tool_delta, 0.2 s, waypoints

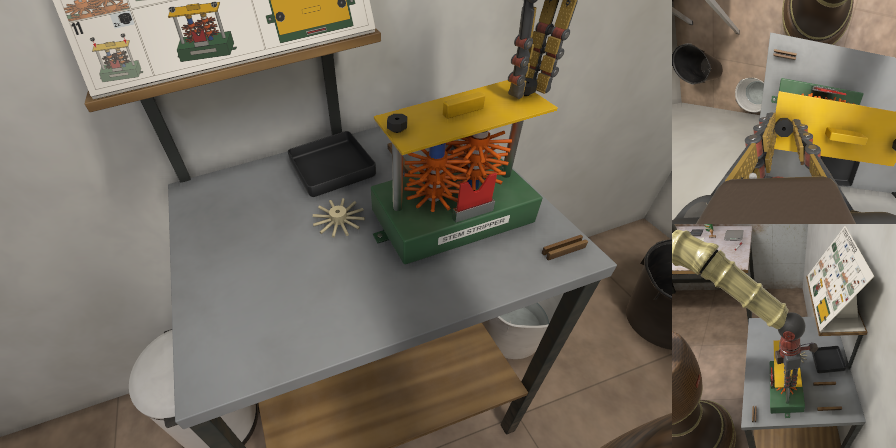R 248 307 574, 0 100 0, -87 0 -50, 26. Base. Camera 545, -8 71 70, 99 11 0

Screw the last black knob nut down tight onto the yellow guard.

R500500500500500524512 B500500500
